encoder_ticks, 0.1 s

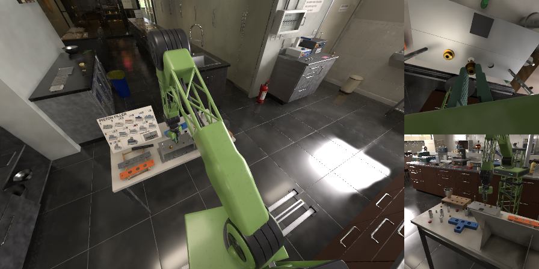R joints -19 51 114 0 15 -27, 747 241 124, 0 0 -100, 72 -69 0, 16. Torso joints 816. Base. Camera 19 179 938, 68 -13 -72, -19 -98 0
1827,2625,3345,2045,2224,1744,16,816,0,0,2048

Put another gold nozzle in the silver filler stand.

1827,2637,3345,2045,2212,1745,7,816,0,0,2048
